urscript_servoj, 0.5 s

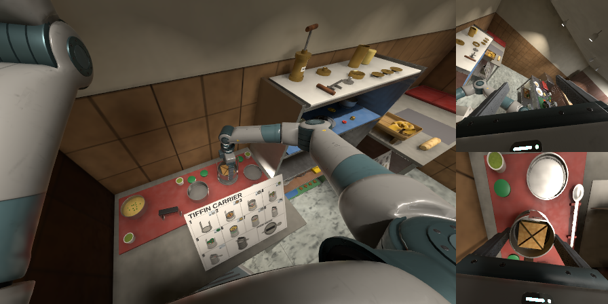R joints 68 28 -94 84 -108 74 -31, 629 -153 88, 0 0 -100, -100 0 0, 113. L joints 104 -6 -7 96 101 -93 70, 342 -88 990, -23 -94 -25, -63 -5 77, 128. Torso joints 934. Head -15 48. Camera 134 -22 807, 64 -17 -75, -26 -97 0
servoj([1.1911, 0.4914, -1.6420, 1.4707, -1.8889, 1.2947, -0.5324]) # right
rq_move(29) # right
servoj([1.8082, -0.0964, -0.1135, 1.6694, 1.7693, -1.6258, 1.2303]) # left
rq_move(0) # left
set_torso([0.934])
set_head([-0.2612, 0.8361])

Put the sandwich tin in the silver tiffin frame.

servoj([1.1654, 0.4797, -1.6496, 1.4391, -1.9071, 1.2663, -0.5428]) # right
rq_move(48) # right
servoj([1.8080, -0.0965, -0.1133, 1.6704, 1.7693, -1.6254, 1.2311]) # left
